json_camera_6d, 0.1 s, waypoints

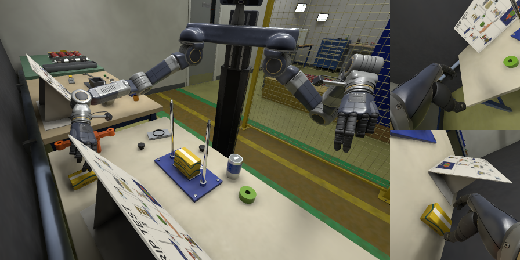R -389 116 632, -24 97 4, 72 21 -66, 72, tips 15 3 125, 23 90 125, 6 90 125, -10 40 66, -22 39 60. L 401 35 493, -2 98 21, 63 -15 76, 73, tips 15 -3 125, 24 -90 125, 6 -91 125, -10 -40 66, -22 -39 60. Base. Camera 517, 5 -86 -51
{"right": {"position": [-0.389, 0.116, 0.632], "rotation": [0.647, 0.124, 0.753, 0.725, 0.208, -0.657], "gripper": 0.072, "thumb": [0.015, 0.003, 0.125], "index": [0.023, 0.090, 0.125], "middle": [0.006, 0.090, 0.125], "ring": [-0.010, 0.040, 0.066], "little": [-0.022, 0.039, 0.060]}, "left": {"position": [0.401, 0.035, 0.493], "rotation": [-0.774, -0.143, 0.617, 0.633, -0.151, 0.759], "gripper": 0.073, "thumb": [0.015, -0.003, 0.125], "index": [0.024, -0.090, 0.125], "middle": [0.006, -0.091, 0.125], "ring": [-0.010, -0.040, 0.066], "little": [-0.022, -0.039, 0.060]}, "base": [0.000, 0.000, 0.000]}

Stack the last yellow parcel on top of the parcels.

{"right": {"position": [-0.390, 0.116, 0.632], "rotation": [0.649, 0.127, 0.750, 0.722, 0.210, -0.660], "gripper": 0.072, "thumb": [0.015, 0.003, 0.125], "index": [0.023, 0.090, 0.125], "middle": [0.006, 0.090, 0.125], "ring": [-0.010, 0.040, 0.066], "little": [-0.021, 0.039, 0.060]}, "left": {"position": [0.402, 0.035, 0.493], "rotation": [-0.773, -0.154, 0.616, 0.634, -0.156, 0.757], "gripper": 0.072, "thumb": [0.015, -0.003, 0.125], "index": [0.024, -0.091, 0.125], "middle": [0.006, -0.091, 0.125], "ring": [-0.010, -0.039, 0.065], "little": [-0.021, -0.039, 0.060]}, "base": [0.000, 0.000, 0.000]}
